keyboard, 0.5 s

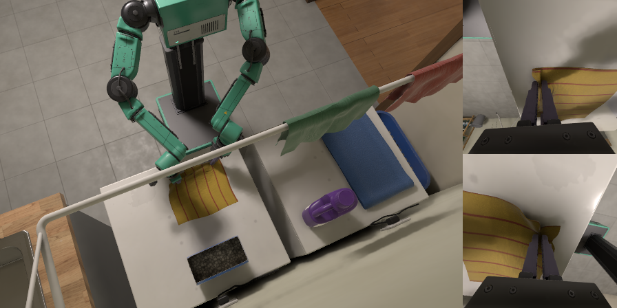R -145 1379 381, 7 100 3, -50 1 87, 7. L -6 1379 465, -33 93 -19, 50 0 -87, 7. Camera 2245, 5 94 34, 100 -6 0

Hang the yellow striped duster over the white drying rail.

R> r39 x2 L> r39 s1 x7
